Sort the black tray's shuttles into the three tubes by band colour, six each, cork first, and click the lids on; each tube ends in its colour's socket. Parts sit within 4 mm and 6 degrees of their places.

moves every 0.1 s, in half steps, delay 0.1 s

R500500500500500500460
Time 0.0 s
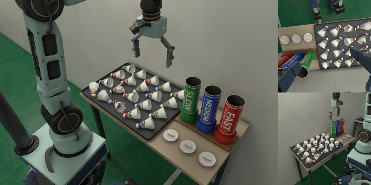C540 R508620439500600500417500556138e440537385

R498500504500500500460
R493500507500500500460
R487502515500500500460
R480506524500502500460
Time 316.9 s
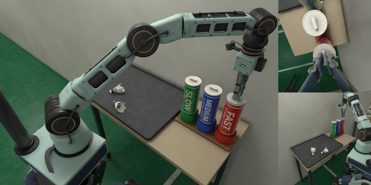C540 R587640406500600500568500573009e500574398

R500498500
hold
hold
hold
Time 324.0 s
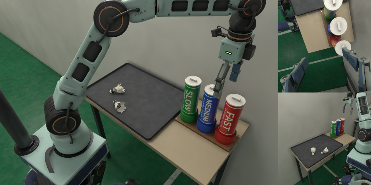C540 R566619394500600500568500573118e478552393

R450484472
R458486476
R465490481
R473492486
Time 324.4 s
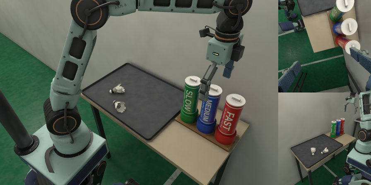C540 R556616389500600500568500573138e468546390

R483494491
R489498493
hold
hold
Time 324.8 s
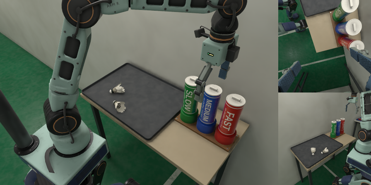C540 R553616387500600500568500573138e465544389

hold
hold
hold
hold
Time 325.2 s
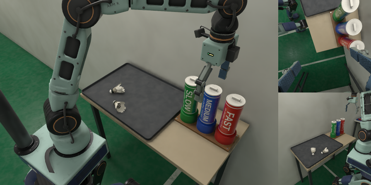C540 R553616387500600500568500573138e465544389

hold
hold
hold
hold
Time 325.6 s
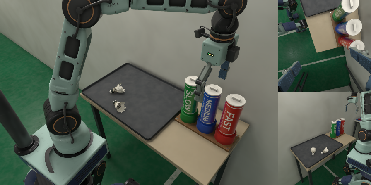C540 R553616387500600500568500573138e465545389

done
